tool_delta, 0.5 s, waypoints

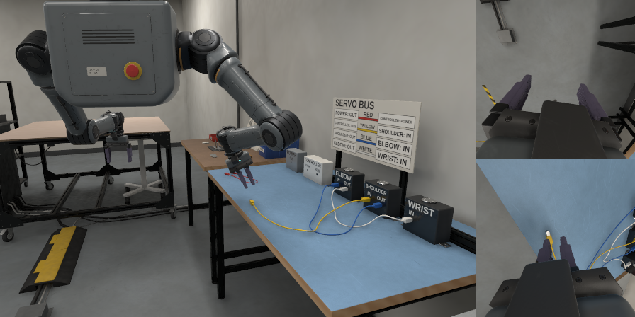R 37 381 1201, 39 92 3, 91 -39 17, 20. L -608 361 1562, 0 100 0, 100 0 5, 94. Base. Camera 1263, 0 23 97, 100 1 0

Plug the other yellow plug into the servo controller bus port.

R493494499498497496500 L500499500 B500500500
